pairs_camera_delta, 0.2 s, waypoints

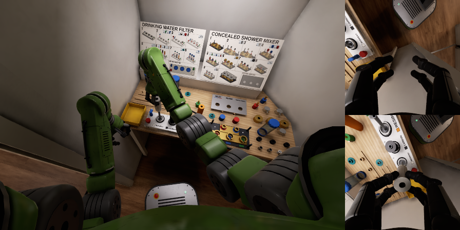R -82 -80 753, 0 51 86, -62 67 -40, 12, tips 19 -14 145, 18 14 145, -18 15 145, -18 -16 145. L -249 99 672, 0 51 86, -60 69 -41, 41, tips 19 29 147, 18 -28 146, -18 -28 147, -18 28 146. Base. Camera 844, 0 -51 -86

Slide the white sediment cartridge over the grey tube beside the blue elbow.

R: position x=+2 y=-1 z=-2 rotation rx=+0.0 ry=+0.1 rz=-0.1 grip=-12 thumb thumb_x=-1 thumb_y=+3 thumb_z=-1 index index_x=+1 index_y=-7 index_z=-3 middle middle_x=+1 middle_y=-8 middle_z=-3 ring ring_x=+1 ring_y=+10 ring_z=-4 | L: position x=+0 y=+0 z=+0 rotation rx=+0.0 ry=-0.1 rz=+0.0 grip=+1 thumb thumb_x=+0 thumb_y=+0 thumb_z=+0 index index_x=+0 index_y=+0 index_z=+0 middle middle_x=+0 middle_y=-1 middle_z=+0 ring ring_x=+0 ring_y=+0 ring_z=+1 | base forward=+0 left=+0 turn_left=+0.0
